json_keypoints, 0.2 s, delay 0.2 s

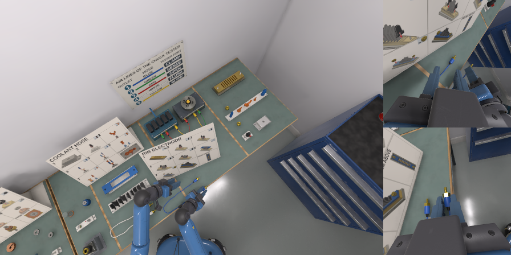R 631 -62 56, 57 -41 -71, -69 -71 -14, 16. L 658 94 128, 38 -55 -75, -28 -83 47, 32. Base. Camera 636 -47 1157, 32 7 -94, 9 -99 -5
{"right": {"points": [563.3, -11.8, 141.2, 643.7, -48.7, 58.2, 618.7, -74.4, 53.2]}, "left": {"points": [612.4, 159.9, 217.5, 650.2, 72.2, 140.3, 664.8, 115.7, 115.6]}, "base": [0.0, 0.0, 0.000]}

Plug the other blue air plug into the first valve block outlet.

{"right": {"points": [525.2, -45.1, 117.9, 615.6, -84.5, 48.8, 603.1, -99.7, 44.1]}, "left": {"points": [645.4, 73.9, 218.3, 654.3, 10.0, 113.9, 685.0, 51.0, 104.3]}, "base": [0.1, -0.1, 0.000]}
